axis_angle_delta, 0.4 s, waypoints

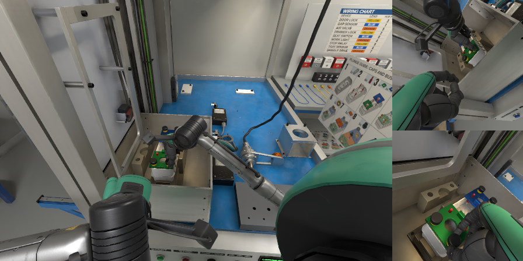R 489 -237 979, 4 15 -99, 97 -25 0, 8, tips 16 30 124, 15 63 125, 7 44 72, -10 40 64, -21 39 57. L 319 -63 1073, 26 25 -93, -83 55 -9, 0, tips 33 -78 95, 29 -110 121, 5 -40 64, -10 -37 59, -22 -38 54. Base. Head -36 36. Camera 83 -51 1437, 65 -47 -60, -58 -81 1

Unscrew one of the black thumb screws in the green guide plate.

right position: 0.1 0.1 0.0; rotation: -0.21 -0.03 0.98 45.9; gripper: 0.0; thumb: 0.1 1.4 -0.4; index: 0.3 -1.4 -0.4; middle: 0.0 0.0 -0.4; ring: 0.0 0.0 -0.4; little: 0.1 0.0 -0.3
left position: 0.0 0.0 0.0; rotation: 0.31 0.34 -0.89 0.1; thumb: 0.0 0.0 0.0; index: 0.1 0.1 0.0; middle: 0.0 0.0 0.0; ring: 0.0 0.0 0.1; little: 0.0 0.0 0.0
base: 0.0 0.0 0.0
